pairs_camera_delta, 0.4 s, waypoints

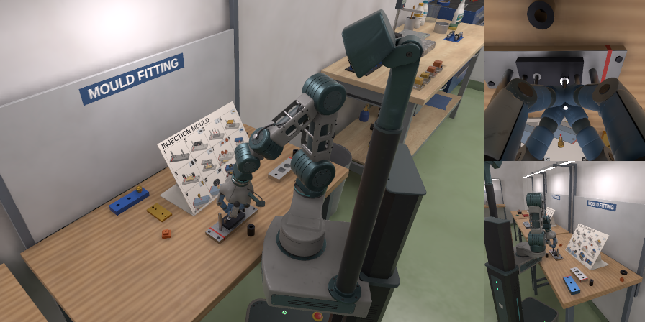R -38 169 1258, -20 68 70, -98 -11 -18, 1, tips 0 -9 157, 11 0 157, 0 10 157, -9 0 157. Base. Camera 1819, -1 -81 -59

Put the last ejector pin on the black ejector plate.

position x=-2 y=+5 z=+4 rotation rx=-1.3 ry=+0.3 rz=-0.3 grip=-1 thumb thumb_x=+0 thumb_y=+8 thumb_z=-5 index index_x=-15 index_y=+1 index_z=-9 middle middle_x=+2 middle_y=-15 middle_z=-9 ring ring_x=+14 ring_y=+1 ring_z=-8 | base forward=+0 left=+0 turn_left=+0.0
